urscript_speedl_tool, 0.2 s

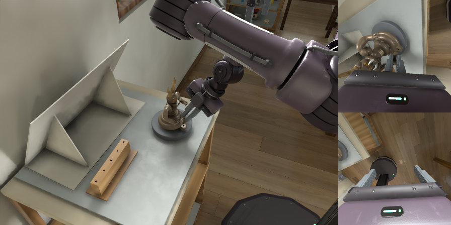R 305 445 934, 0 100 0, 67 0 75, 110. L 52 635 634, -52 85 2, 61 39 -70, 9. Base. Camera 731, -1 70 72, 100 1 0

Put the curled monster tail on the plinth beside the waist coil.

speedl(in_tool([0.000, 0.000, 0.000, 0.00, 0.00, 0.00]), a=5) # right
rq_move(0) # right
speedl(in_tool([0.006, 0.003, 0.015, 0.01, 0.01, 0.04]), a=5) # left
rq_move(255) # left
set_base([0.000, 0.000, 0.00])
